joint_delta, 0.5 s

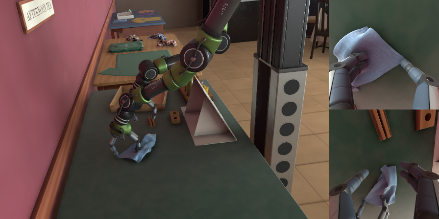R joints -12 -6 88 -14 -53 -152, 448 -160 92, -14 3 -99, -97 18 14, 70, tips 0 -44 145, 12 43 147, -12 43 147. L joints -26 23 37 -26 -33 -135, 541 15 22, -11 0 -99, 99 -1 -11, 72, tips 0 47 146, 12 -43 146, -12 -42 146. Torso joints 840. Base. Camera 455 1166 743, -7 -90 -42, -99 11 -7

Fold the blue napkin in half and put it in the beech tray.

R500500501500500500501t500500500i500500500m500500500 L486464533400533598503t500502500i500500501m500500500 B500500500
